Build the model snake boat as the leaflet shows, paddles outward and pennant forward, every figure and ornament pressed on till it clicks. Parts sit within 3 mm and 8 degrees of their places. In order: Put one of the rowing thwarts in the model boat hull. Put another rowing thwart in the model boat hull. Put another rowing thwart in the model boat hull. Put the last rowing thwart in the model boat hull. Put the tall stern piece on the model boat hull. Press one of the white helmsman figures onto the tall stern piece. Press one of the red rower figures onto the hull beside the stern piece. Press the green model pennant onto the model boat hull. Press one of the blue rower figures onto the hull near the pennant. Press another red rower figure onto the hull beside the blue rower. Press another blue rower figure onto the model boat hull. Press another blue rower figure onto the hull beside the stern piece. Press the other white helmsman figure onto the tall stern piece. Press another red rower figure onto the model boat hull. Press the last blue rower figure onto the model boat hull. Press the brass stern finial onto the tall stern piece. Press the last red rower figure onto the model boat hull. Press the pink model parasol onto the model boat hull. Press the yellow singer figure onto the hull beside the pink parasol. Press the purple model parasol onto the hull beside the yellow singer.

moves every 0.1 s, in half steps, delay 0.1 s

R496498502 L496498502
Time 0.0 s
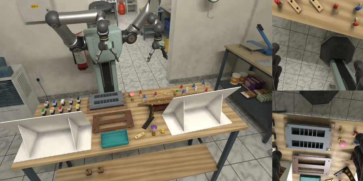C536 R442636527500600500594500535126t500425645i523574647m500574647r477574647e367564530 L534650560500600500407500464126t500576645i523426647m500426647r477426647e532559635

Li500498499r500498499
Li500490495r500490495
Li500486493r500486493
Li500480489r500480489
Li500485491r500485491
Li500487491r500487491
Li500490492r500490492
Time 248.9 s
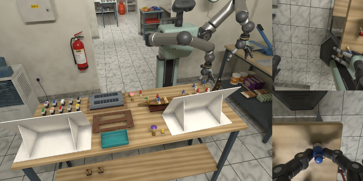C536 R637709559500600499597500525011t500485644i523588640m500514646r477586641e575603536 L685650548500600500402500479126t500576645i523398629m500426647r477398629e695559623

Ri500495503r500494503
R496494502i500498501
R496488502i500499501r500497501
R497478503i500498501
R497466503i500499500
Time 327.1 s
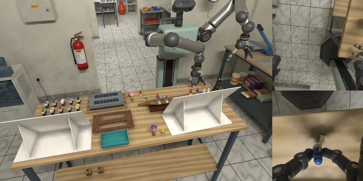C536 R613705549500600500598500518011t500485644i523584643m500514646r477587641e552600525 L685650548500600500402500479126t500576645i523398629m500426647r477398629e695559623

R499472503500498500500
R498472501500490500500
R498470501500482500500
R496470502500472500500
R498472501500464500500
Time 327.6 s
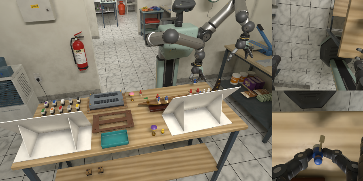C536 R613698549500600500595500531011t500485644i523584643m500514646r477587641e550594526 L685650548500600500402500479126t500576645i523398629m500426647r477398629e695559623

R499476503500462500500
R496478502498462501500
R493482499498462501500e496476510
R491484495500464500500
R488484492501462502500
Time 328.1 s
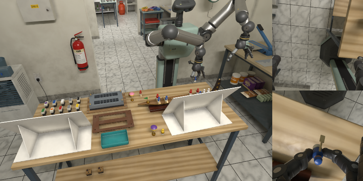C536 R612692548500600499578500563011t500485644i523584643m500514646r477587641e548589528 L685650548500600500402500479126t500576645i523398629m500426647r477398629e695559623

R483486490501462502500
R482486488500462500500
R479488487500464500500
R476488484500464500500
R475488482500462500500
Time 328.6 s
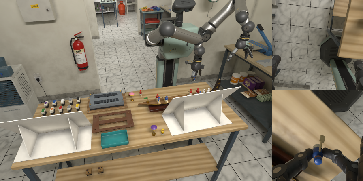C536 R608689544499600500551501586011t500485644i523584643m500514646r477587641e542585529 L685650548500600500402500479126t500576645i523398629m500426647r477398629e695559623

R475490482500462500500e478482505
R475490480500462500500e477482507
R475490480500462500500
R476490479501462502500
R478488479498462501500
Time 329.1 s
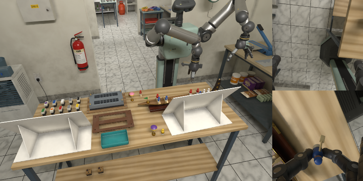C536 R602686539499600500516500599011t500485644i523584643m500514646r477587641e535581530 L685650548500600500402500479126t500576645i523398629m500426647r477398629e695559623

R479490481500462500500
R480490482500462500500
R482490482500464500500
R482490482499462503500
R483488481499462503500e491484510
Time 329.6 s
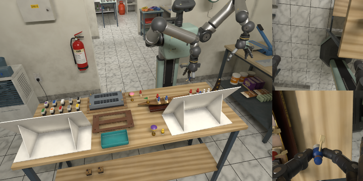C536 R597684533499600499481500598011t500485644i523584643m500514646r477587641e530578532 L685650548500600500402500479126t500576645i523398629m500426647r477398629e695559623

R485488480500462500500e489484509
R483488479500462500500e486488508
R482488477500462500500e488490507
R482488477500462500500
R485488478501462502500
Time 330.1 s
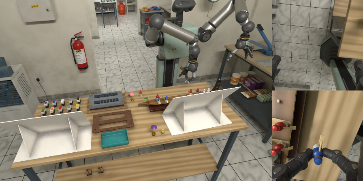C536 R593681527499600499447500585011t500485644i523584643m500514646r477587641e526574534 L685650548500600500402500479126t500576645i523398629m500426647r477398629e695559623

R484488476501462502500
R486488476500462500500
R486490476500462500500
R486490477500462500500
R488488477500462500500
